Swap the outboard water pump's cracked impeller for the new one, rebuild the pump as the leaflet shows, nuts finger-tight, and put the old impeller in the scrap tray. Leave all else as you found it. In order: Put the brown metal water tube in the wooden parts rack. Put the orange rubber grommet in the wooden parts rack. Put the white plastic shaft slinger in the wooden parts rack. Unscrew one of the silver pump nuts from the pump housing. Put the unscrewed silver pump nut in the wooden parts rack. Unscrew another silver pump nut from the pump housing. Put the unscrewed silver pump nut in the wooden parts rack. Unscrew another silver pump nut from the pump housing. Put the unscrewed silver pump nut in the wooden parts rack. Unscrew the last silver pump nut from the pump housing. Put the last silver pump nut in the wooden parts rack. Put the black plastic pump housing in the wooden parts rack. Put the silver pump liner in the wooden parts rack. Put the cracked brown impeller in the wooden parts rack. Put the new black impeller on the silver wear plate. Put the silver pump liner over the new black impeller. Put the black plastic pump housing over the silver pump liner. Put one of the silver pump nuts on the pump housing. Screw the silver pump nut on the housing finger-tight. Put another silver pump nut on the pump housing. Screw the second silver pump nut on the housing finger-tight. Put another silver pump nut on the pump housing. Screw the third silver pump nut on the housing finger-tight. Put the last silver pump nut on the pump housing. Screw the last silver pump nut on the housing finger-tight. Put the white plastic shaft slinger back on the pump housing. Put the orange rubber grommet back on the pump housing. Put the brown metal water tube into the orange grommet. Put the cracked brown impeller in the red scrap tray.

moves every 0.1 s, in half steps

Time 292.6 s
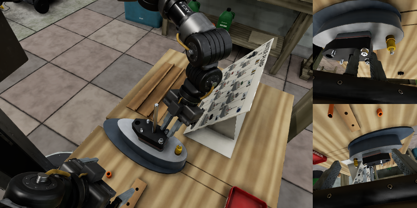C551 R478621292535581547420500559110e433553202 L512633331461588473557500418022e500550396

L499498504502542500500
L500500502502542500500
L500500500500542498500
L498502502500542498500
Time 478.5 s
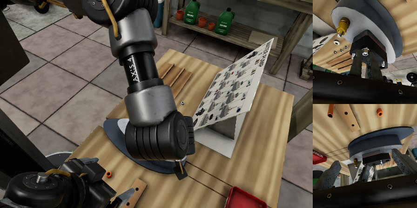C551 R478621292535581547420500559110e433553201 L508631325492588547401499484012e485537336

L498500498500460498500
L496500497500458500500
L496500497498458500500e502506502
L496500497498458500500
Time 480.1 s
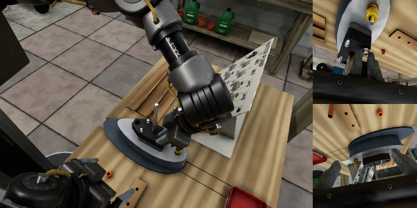C551 R478621292535581547420500559110e433554201 L507631324454588511478501402012e494541354

L497496495498458500500
L496498497498466500500
hold
hold
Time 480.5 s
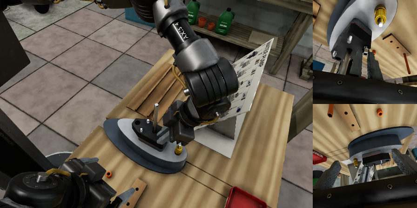C551 R478621292535581547420500559110e433554201 L507631324453588499501500400012e497542364

L498500498
hold
hold
L498498498
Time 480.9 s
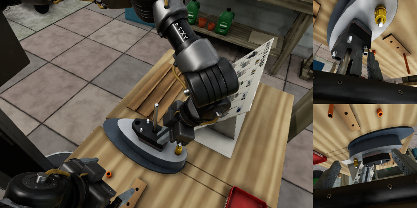C551 R478621292535581547420500559110e433554201 L507631324453588500501500400012e497542364

L498496498
L500492500
L500490500
L500490500
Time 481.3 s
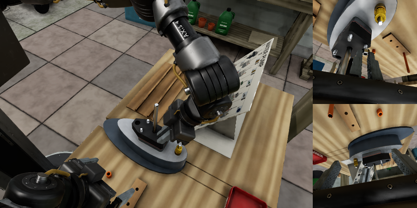C551 R478621292535581547420500559110e433554201 L507629323453588500501500400012e497542364

L500490500500500500500
L500490500
L498490500e500486502
hold
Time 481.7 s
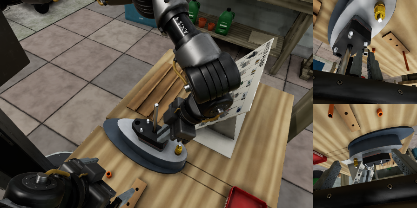C551 R478621292535581547420500559110e433554201 L507628323453588500501500400012e497540364

hold
hold
hold
L510492512
L521486521500498500500
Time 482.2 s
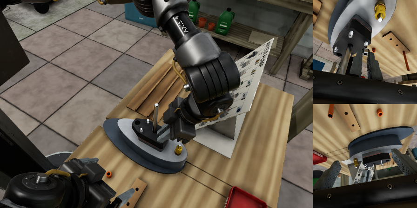C551 R478621292535581547420500559110e433554201 L507627324453588500501500400012e497539364

L526488528500488498500
L524494528500478498500
L522498528500470498500
L522500528500468498500
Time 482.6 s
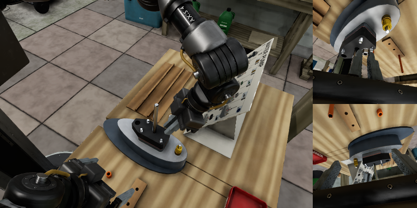C551 R478621292535581547420500559110e433554201 L513626329455589494514500401012e498539371

L520498527500466498500
L519496531500466500500
L517500547500478500500
L515506561500490500500
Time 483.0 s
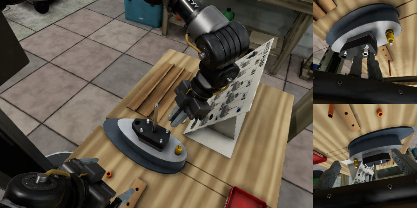C551 R478621292535581547420500559110e433554201 L517625336457589484535500406012e500540384

L514510565502486498500
L515510563505476495500
L517512559507466493500
L518510555507462493500
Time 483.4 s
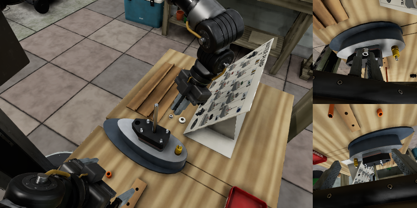C551 R478621292535581547420500559110e433554201 L520628349463591481549502413012e499542398

L518510553507460493500
L518512551507460493500
L520516552505460493500
L520518554503460494500
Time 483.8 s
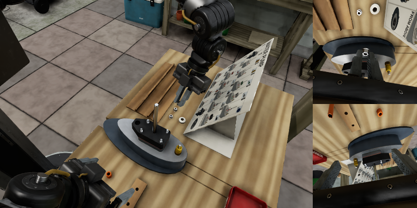C551 R478621292535581547420500559110e433554201 L524630360473593476571502430012e496544413

L520518554501460494500
L518520551501460496500e479512559
L519520549501460496500
L519520547499460496500
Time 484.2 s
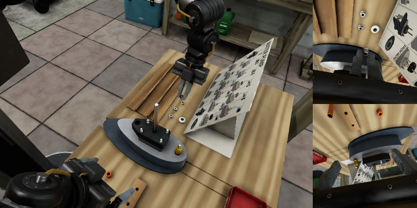C551 R478621292535581547420500559110e433554201 L528634370484594471588500453012e492547425

L519522545497460495500
L519524547496460497500
L521524548496460497500
L523524548494460499500
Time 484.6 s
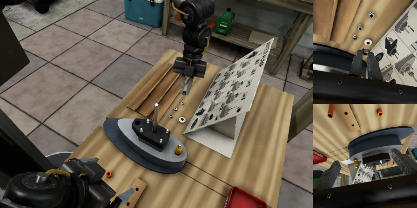C551 R478621292535581547420500559110e433554201 L533639380495594466598498479012e487552435

L521522548492460499500
L519522549492460499500
L517524547492460499500
L517526547490460500500
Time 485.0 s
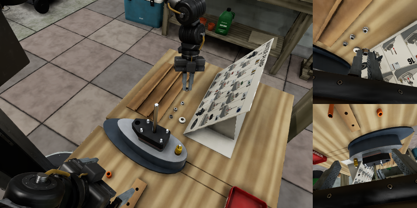C551 R478621292535581547420500559110e433554201 L537644390506592461600497508012e481557443

L518530541488460500500
L517536537488464500500
L510548526492474501500
L504556517496484501500
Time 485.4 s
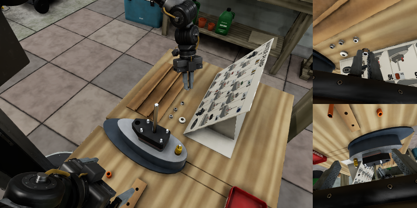C551 R478621292535581547420500559110e433554201 L540651397515589456595500532012e477562448

L501546506498492500500
L502530502
L502520500
L500520502e505504491
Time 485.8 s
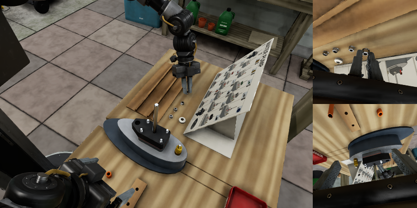C551 R478621292535581547420500559110e433554201 L540659398517588456594500535012e477566446

L499520504
L500520502
L500520502
L500516500
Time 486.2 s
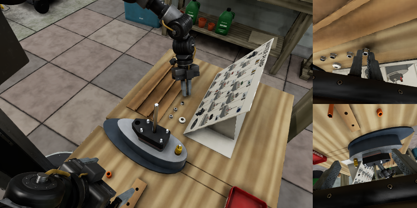C551 R478621292535581547420500559110e433553201 L540663399517588456594500535012e477568445

L500510500
hold
hold
L500500500500500500515
L500500500500500500511
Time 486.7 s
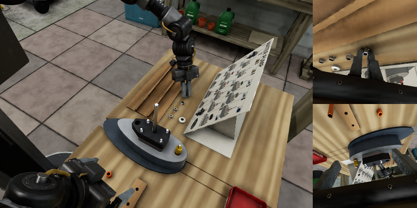C551 R478621292535581547420500559110e433553201 L540664399517588456594500535012e478568444

hold
hold
hold
hold
L498482502
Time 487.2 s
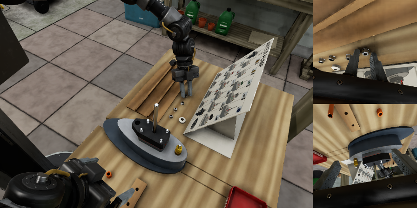C551 R478621292535581547420500559110e433553201 L540664399517588456594500535023e478568444

L495464503
L495446503500502498500
L492442499500506498500
L492444497503514490500
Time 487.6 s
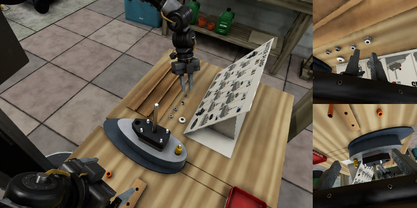C551 R478621292535581547420500559110e433553201 L539654399517588456595498533023e476563448

L491456493507524483500
L486464488509530479500
L482466483510532477503
L479470479510532477500
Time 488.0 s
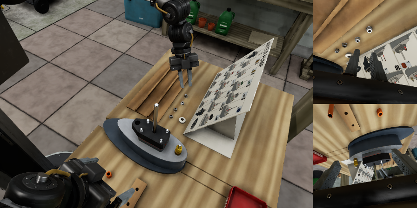C551 R478621292535581547420500559110e433553201 L536646396522588458598482512023e472559453

L480474475510532477507
L478480472509530479500
L478482474509530479511
L476484474511530479500
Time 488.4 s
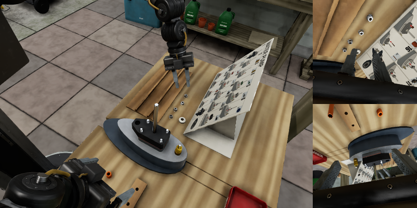C551 R478621292535581547420500559110e433553201 L532642391526587459594467489034e470557456

L476486474512530477504
L474486474512532477500
L471484475511532479505
L471482475511530479500e495488505
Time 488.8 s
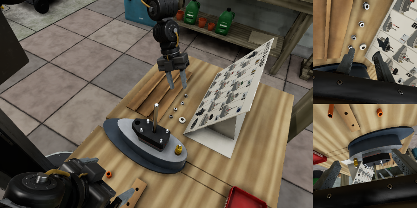C551 R478621292535581547420500559110e433553201 L526639386530586460583455466043e468556458

L473484476513530480504
L473484476513530480500
L473484476513530480504
L473484476513530480500
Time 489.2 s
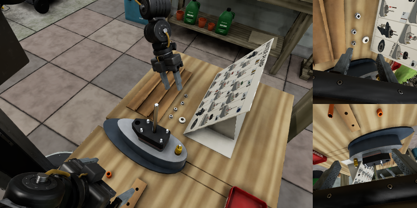C551 R478621292535581547420500559110e433553201 L521636381535585461566448446051e467554458

L474484474516530478504
L476486474516530478500
L476486474515528480505
L474484474515528480500
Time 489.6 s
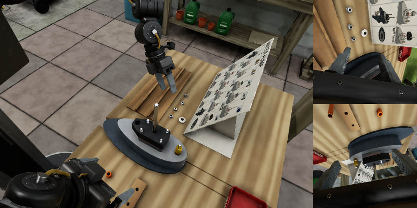C551 R478621292535581547420500559110e433553201 L516633376539584462545447429060e468554458

L472484471515530480504
L474486470517530480500
L476486470517530480504
L477486468517528480500
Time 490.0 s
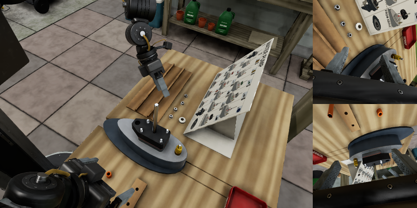C551 R478621292535581547420500559110e433553201 L511630370543582463521451416068e470554456

L477490468517528480505e526494476
L477490466517528480500
L481488467519528481503
L483490465519528481500
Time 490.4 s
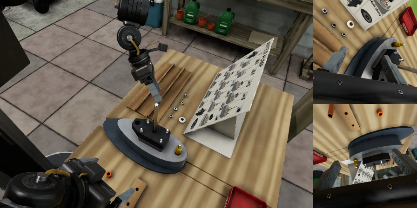C551 R478621292535581547420500559110e433554201 L506628364548580464497461408076e476553450

L485494463519528481500
L485498463519528481500
L487498464521528481500
L490498462521526481500
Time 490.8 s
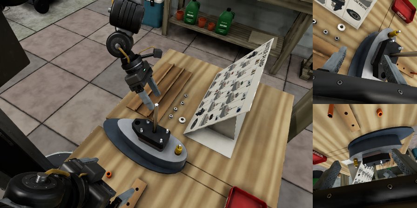C551 R478621292535581547420500559110e433554201 L503627356552578466474476406076e483553440

L492498460521526481500
L492500458521526481500
L492502458521526483500
L491504452519522485500
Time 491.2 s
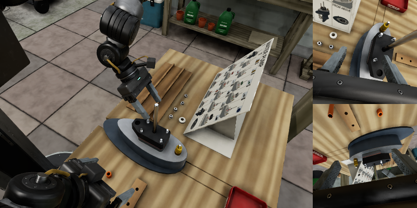C551 R478621292535581547420500559110e433554201 L502627348556576467455494411076e492552425

L490506446514516488500
L489510438e536476372
L492514436e525468376
L499520453
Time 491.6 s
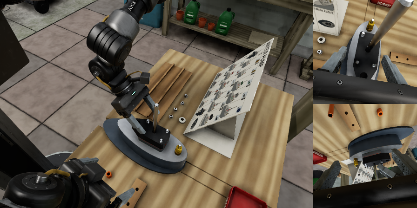C551 R478621292535581548420500559110e433553201 L500629335557575467450500413076e499547400

L506526475
L507520493500500500500
hold
hold
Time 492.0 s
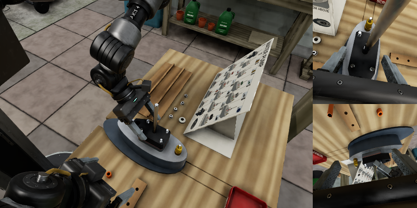C551 R478621292535581547420500559110e433553201 L501633334557575467450500413076e499550397

hold
hold
hold
L502508500
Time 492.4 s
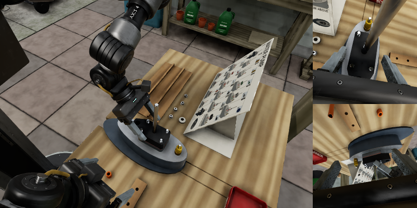C551 R478621292535581547420500559110e433553201 L501633333557575467450500413076e499550398

L502514500
L502518498
L502518498
L502520498
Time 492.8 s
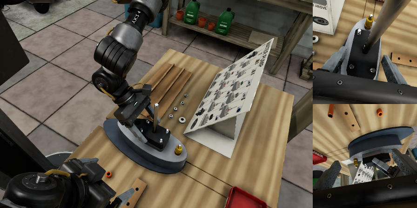C551 R478621292535581547420500559110e433553201 L501637333557575468450500413076e499554400

L502518500
L502518498e497514510
L504516499
hold
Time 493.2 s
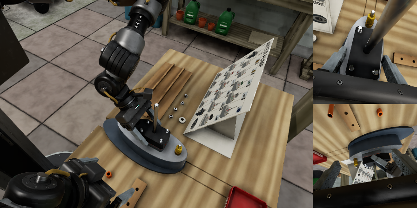C551 R478621292535581547420500559110e433553201 L502640333557575468450500413076e498558402

hold
hold
hold
L500500500500500500460
L500500500500500500460
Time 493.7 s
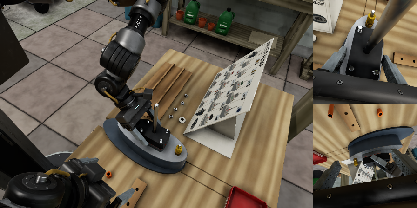C551 R478621292535581547420500559110e433553201 L502640333557575467450500413069e498558403

L500500500500500500460
L500500500500500500460
L498500500500500500490
L498500500500500500490
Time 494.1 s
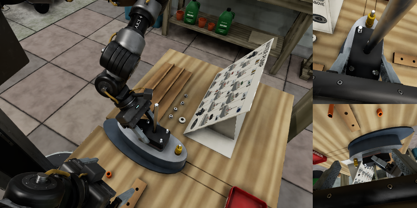C551 R478621292535581547420500559110e433553201 L502640333557575467450500413058e498558403

L500500500500500500490
L500500500
hold
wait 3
L500498500
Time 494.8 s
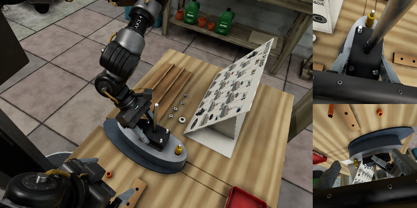C551 R478621292535581547420500559110e433553201 L502640333557575467450500413058e498558403

L498494500
L498492500
L498490500
L498490500
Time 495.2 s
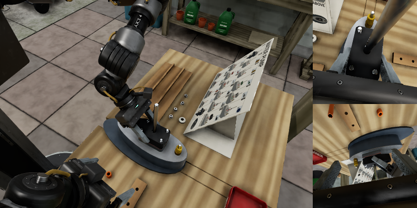C551 R478621292535581547420500559110e433553201 L502639333557575467450500413058e498557402

L498490500
L498490500
L498490502
hold
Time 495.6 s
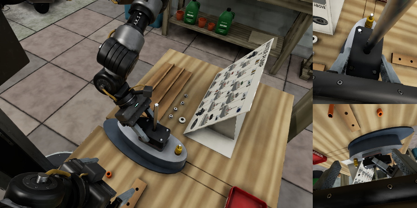C551 R478621292535581547420500559110e433553201 L502637333557575467450500413058e499555401

hold
hold
L498490500
L498484500
L498478500
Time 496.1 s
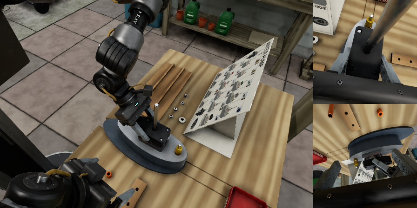C551 R478621292535581547420500559110e433553201 L502636333557575467450500413058e499554400

L496480499
L496482501
L496482501
L498480502
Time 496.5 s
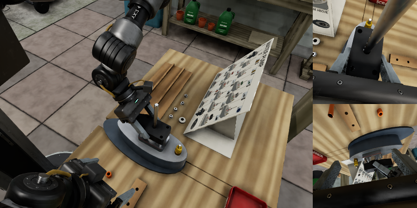C551 R478621292535581547420500559110e433553201 L502632333557575467450500413058e499550398

L498480500
L498480500
L498480500
L500486500
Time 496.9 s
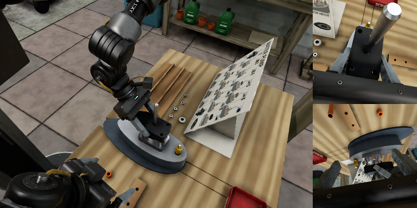C551 R478621292535581547420500559110e433553201 L502629333557575467450500413058e500546397

hold
hold
hold
L500482500
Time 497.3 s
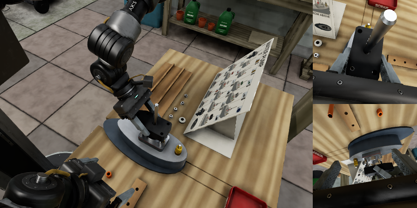C551 R478621292535581547420500559110e433553201 L502628333557575467450500413058e499545397

L498462500
L498444500e497430481
L496434499e489406478
L496428501
